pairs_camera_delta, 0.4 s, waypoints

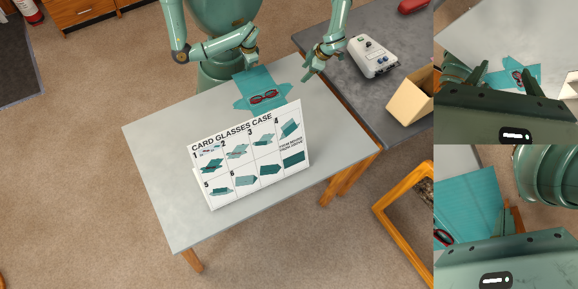R 144 -357 1532, 5 47 88, -38 -81 46, 0. L 375 -307 1405, -32 40 86, -20 86 -47, 72. Base. Camera 1201, -6 -47 -88

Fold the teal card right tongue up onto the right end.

R: position x=-23 y=+7 z=-2 rotation rx=-0.5 ry=-4.1 rz=-7.7 grip=+1 | L: position x=+0 y=+0 z=+0 | base forward=+0 left=+0 turn_left=+0.0
